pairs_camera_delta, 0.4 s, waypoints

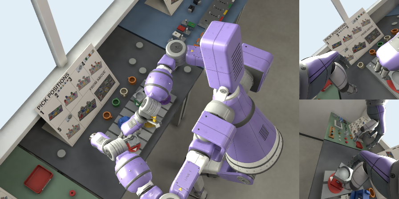R -84 174 1602, -2 46 89, -88 41 -23, 44, tips 15 18 124, 23 76 125, 6 76 125, -10 43 56. L -199 204 1511, -3 46 89, 75 60 -28, 63, tips 15 -8 125, 23 -86 125, 7 -86 125, -10 -40 66. Base. Camera 1623, 2 -46 -89

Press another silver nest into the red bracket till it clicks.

R: position x=+0 y=+2 z=+4 rotation rx=+0.1 ry=-0.1 rz=-0.1 grip=-15 thumb thumb_x=+3 thumb_y=+34 thumb_z=-10 index index_x=-1 index_y=-18 index_z=-4 middle middle_x=+0 middle_y=-17 middle_z=-5 ring ring_x=+0 ring_y=+0 ring_z=+0 | L: position x=+0 y=+0 z=+0 grip=+1 thumb thumb_x=+0 thumb_y=+0 thumb_z=+0 index index_x=+0 index_y=+0 index_z=+0 middle middle_x=+0 middle_y=-1 middle_z=+0 ring ring_x=+0 ring_y=+0 ring_z=+0
